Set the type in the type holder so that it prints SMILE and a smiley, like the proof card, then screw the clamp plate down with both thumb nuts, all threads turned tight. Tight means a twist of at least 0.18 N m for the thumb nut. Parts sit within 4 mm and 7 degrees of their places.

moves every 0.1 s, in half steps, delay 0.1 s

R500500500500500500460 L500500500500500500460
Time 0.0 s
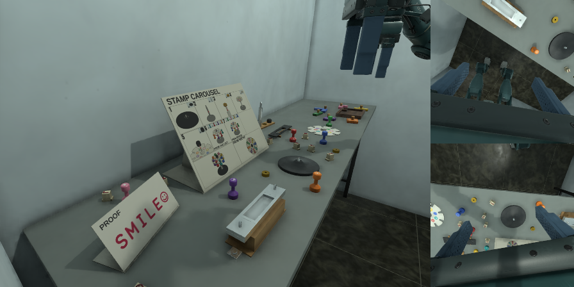C522 R615519415500600500467500406110e676497443 L559511347500600500533500594110e568469274

R497508508500508500460 L493500489500496500460
R494520517500524500460 L480502472500490500460
R487538529500544500460 L462502446500480500460
R479554541500564500460 L445502423500472500460
R475566553500578500460 L432504406500466500460
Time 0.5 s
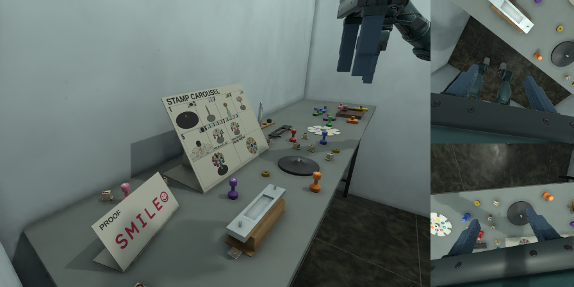C522 R613526420500600500445500417076e678499444 L553511339500600500523500597075e567470268

R474568556500584500500 L428506398500462500500
R475570559500586500500 L429506400500462500500
R478572560502588501500 L432504406500464500500e506502434
R479570558502588501500 L445502423498470499500e505502455
R476568555502588501500 L462498446500480500500e504502470
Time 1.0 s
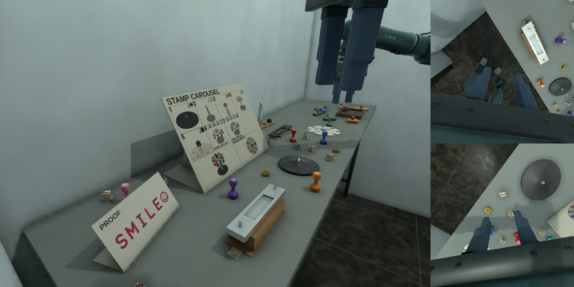C522 R606545436501600499402501482041e680503443 L534512312500600501489499599040e566472247

R474564550501586503500 L478500471500490500500e502504484
R478560545499586502500 L491500490
R483556543500586500500
R485552537502586501500 L500500500
R485558537502572501500
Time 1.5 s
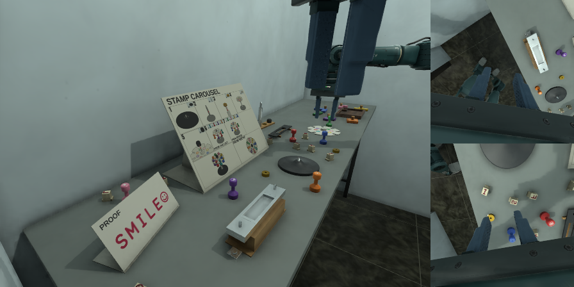C522 R601561448500600499420501560041e676507443 L530512307500600501482499598040e567473243

R483568541500548500500
R486562533500528500500e480512497
R494542517502516501500
R498524506501508503500
R500518500
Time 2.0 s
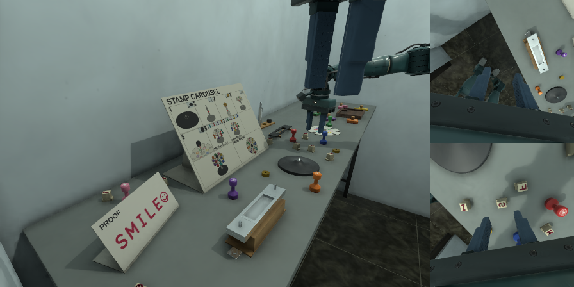C522 R598576456500600500446500584041e671511443 L530512307500600500482500598040e567473243

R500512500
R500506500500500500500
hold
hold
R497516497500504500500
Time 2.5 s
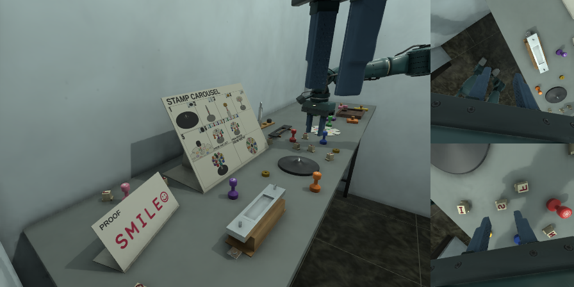C522 R598578456500600500447500585041e671512443 L530512307500600500482500598040e567473243

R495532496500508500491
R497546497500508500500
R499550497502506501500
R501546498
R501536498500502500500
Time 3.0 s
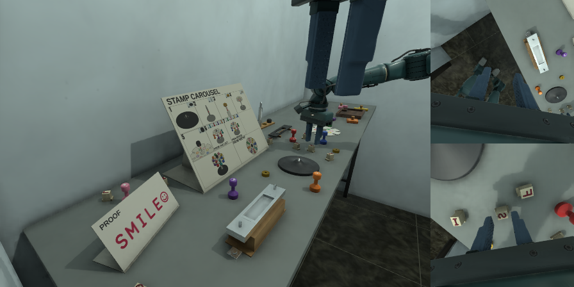C522 R597588455500600500452500588032e669515442 L530512307500600500482500598040e567473243

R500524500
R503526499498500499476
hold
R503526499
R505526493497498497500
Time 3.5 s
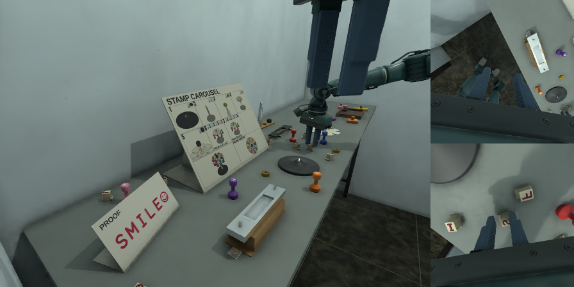C522 R596590456498600502453498588020e668516442 L530512306500600501482499598040e567473243

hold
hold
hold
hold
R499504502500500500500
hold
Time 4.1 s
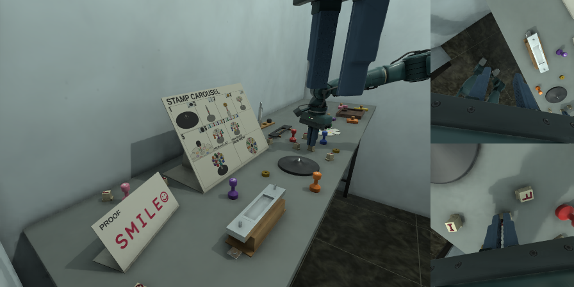C522 R596590456498600502452498588006e668516442 L530512306500600501482499598040e567473243

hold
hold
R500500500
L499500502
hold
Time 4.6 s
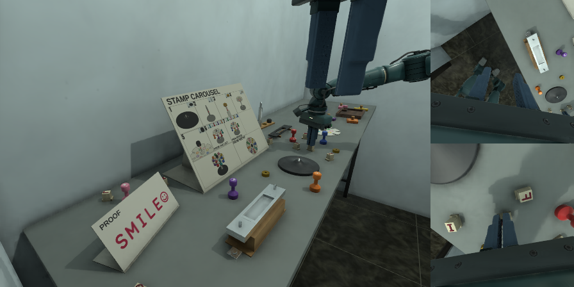C522 R596590456498600502452498588005e668516442 L530512307500600500482500598040e567473243

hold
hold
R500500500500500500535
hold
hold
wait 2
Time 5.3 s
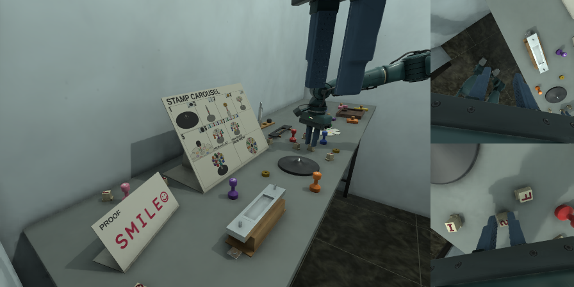C522 R596590456498600502452498588024e668516442 L530512307500600500482500598040e567473243

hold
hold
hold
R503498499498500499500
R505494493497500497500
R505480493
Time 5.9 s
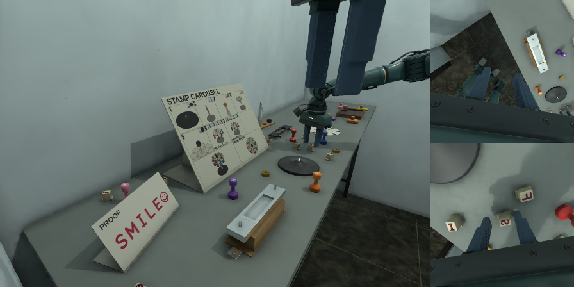C522 R596590456499600501452499588040e668516442 L530512307500600500482500598040e567473243

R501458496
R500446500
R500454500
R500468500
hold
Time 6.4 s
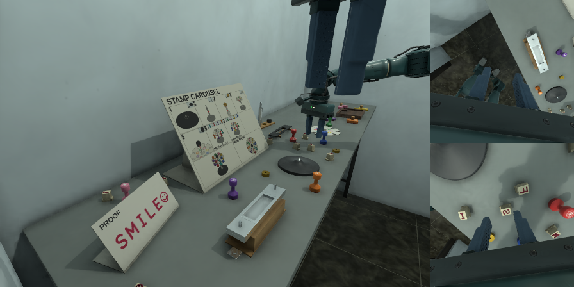C522 R597579455499600501452499588040e670513442 L530512307500600500482500598040e567473243

hold
R500500500
hold
R501508503
R502524507
R503540510498500499492
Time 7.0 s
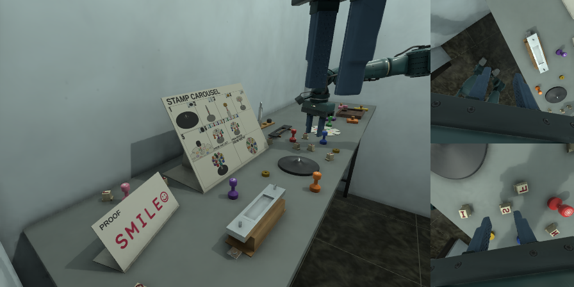C522 R597579456500600500452499588040e670512442 L530512307500600500482500598040e567473243

R503550510
R503550510
R501540504
R500530500
R503524499
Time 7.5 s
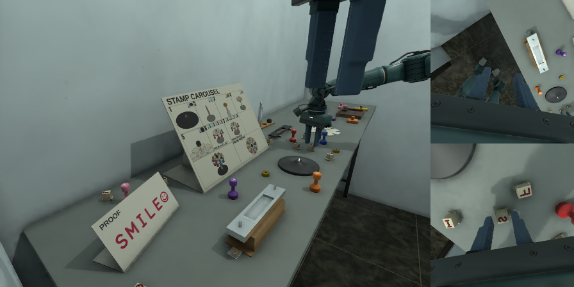C522 R597591457500600499452500588032e668516442 L530512307500600500482500598040e567473243

R502516501
R500506500
hold
R500500500500500500476
hold
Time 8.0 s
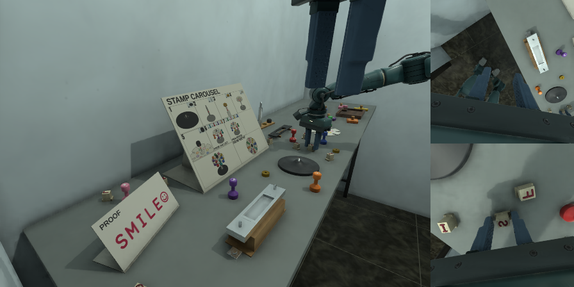C522 R598594457500600500452500588032e668517441 L530512307500600500482500598040e567473243

hold
hold
hold
hold
R500478500
R498454499
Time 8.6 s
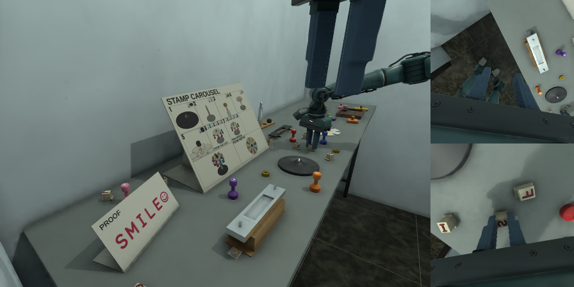C522 R598593457500600500452500588019e668517441 L530512307500600500482500598040e567473243

R493424491500496500500
R485404478500492500500
R467404450500488500500
R450416425500486500500
R436440407500486500500
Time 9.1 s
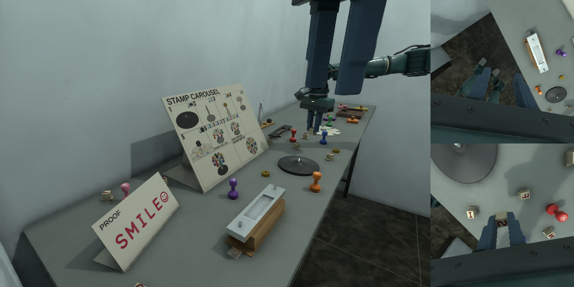C522 R592571450499600500446500584019e668512442 L530512307500600500482500598040e567473243

R431464401500488500500
R431482395500488500500e422500481
R430490388498488499500
R426498386498490499500
R426502391500490500500 L500500500500498500500
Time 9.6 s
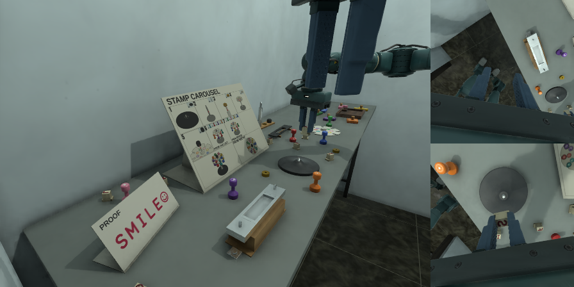C522 R574564421500600500437500577019e649512438 L530512307500600500482500598040e567473243

R427502389500488500500
R430498392499490502500
R429498390499490502500
R426500391499490502500
R426500393500488500500
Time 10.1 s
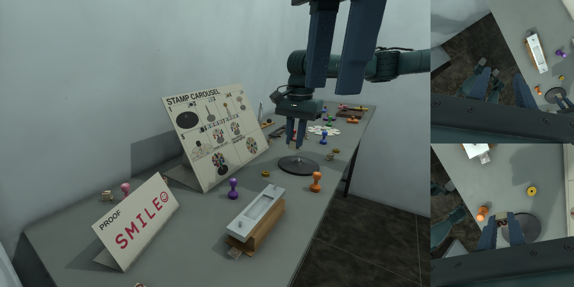C522 R554564391500600499429501571019e625513423 L530512307500600500481500598040e567473243

R428500393500488500500
R429506396501488503500
R431510401501488503500
R449518429499492502500
R469526457499496502500
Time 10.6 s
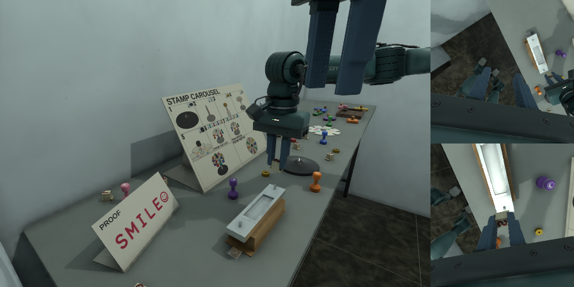C522 R535565363501600500422501563019e605512395 L530512307500600500481500598040e567473243

R486528485
R497522497
R499520502
R499520502
hold
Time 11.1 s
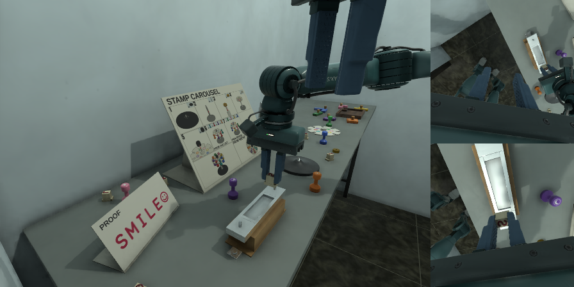C522 R532572360500600500422500562019e602513386 L530512307500600500481500598040e567473243

hold
hold
R494502498
R489504494
R491510495
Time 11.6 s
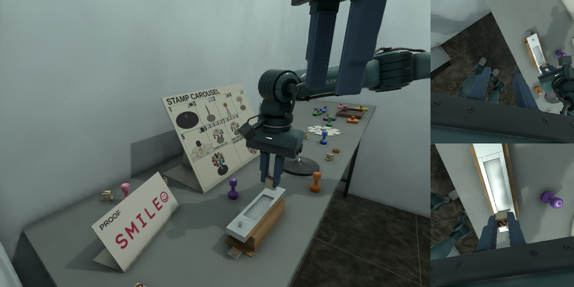C522 R531573359500600499422500562019e602514385 L530512307500600500481500598040e567473243

R497514497
R498518499 L500500500
R498516499
R500512500
R500510500
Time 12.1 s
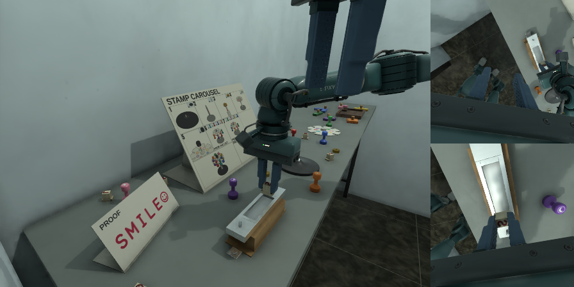C522 R530577359500600500422500562019e602515381 L530512307500600500481500598040e567473243

R499510502
R500510500
R502510501
R502510501
R499510502
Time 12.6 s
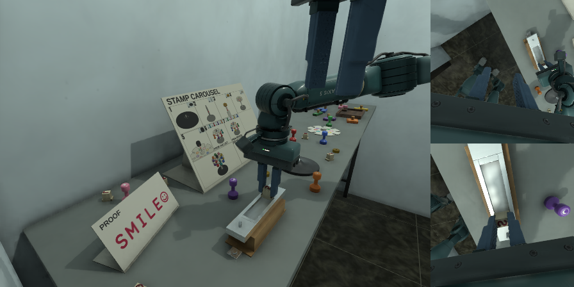C522 R530580359500600500422500562019e602517381 L530512307500600500481500598040e567473243

R499508502
R501506503
R503506503
hold
hold
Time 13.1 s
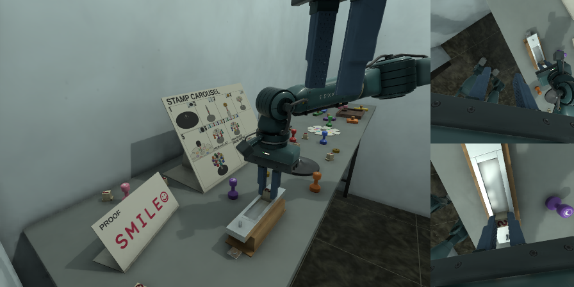C522 R531582359500600499422500562019e602518381 L530512307500600500481500598040e567473243

hold
R500500500500500500515
R500500500500500500511
hold
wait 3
R500478500
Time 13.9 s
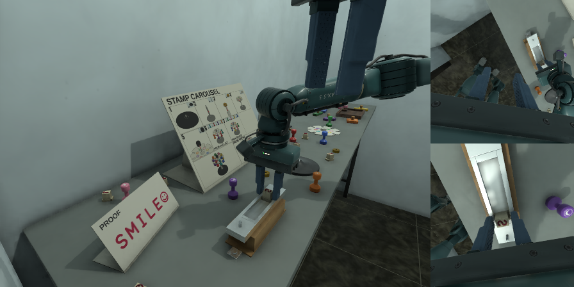C522 R531582360500600500422500562030e602518381 L530512307500600500481500598040e567473243

R503454503500498500510
R520434516500496500500
R541424529500492500500
R560420547500482500500
R577422557501476498500
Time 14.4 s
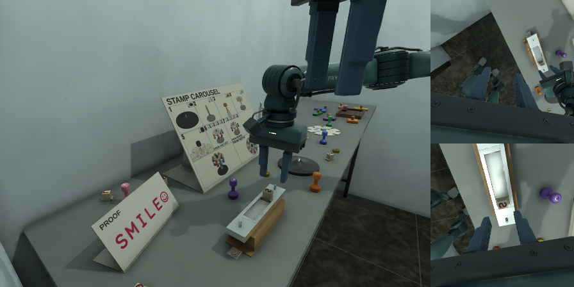C522 R535569363499600500420499559040e604513392 L530512307500600500481500598040e567473243

R582430561501476498500
R578440560499478497500
R561454549499482497500
R540472531501490498500
R520486516501496498500
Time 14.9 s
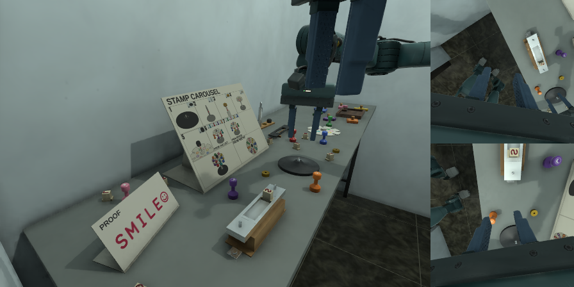C522 R554551377499600500409499542040e618507417 L530512307500600500481500598040e567473243

hold
hold
hold
B501500499
B506502493
